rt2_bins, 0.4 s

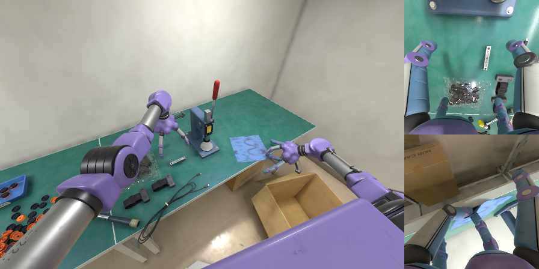R 532 -624 20, 55 46 -70, 43 56 71, 0, tips 0 -10 177, 121 0 174, 0 10 176, -127 0 172. L 736 -40 148, 0 0 -100, -49 -87 0, 195, tips 0 110 179, 110 0 179, 0 -110 179, -110 0 179. Camera 98 -27 784, 68 -23 -69, -32 -95 0

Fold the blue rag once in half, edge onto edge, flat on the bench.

0 139 131 147 123 133 136 255 128 128 128 128 128 128 128 128 128 128 128 128 128 128 128 128 128 128 0 128 128 128 128 128 128 128 128 128 128 128 128
